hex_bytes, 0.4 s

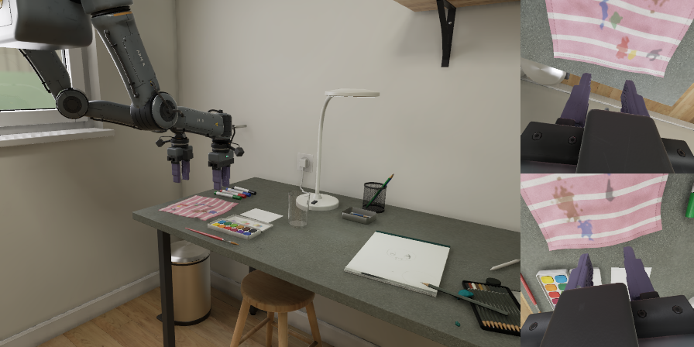R -135 350 1278, 0 100 0, 47 0 88, 42. L -299 349 1366, 0 100 0, -47 0 -88, 41. Base. Camera 1199, 0 23 97, 100 -1 0

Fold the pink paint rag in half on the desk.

8027FC9618008008008E47FD8069618008008008F8800800800
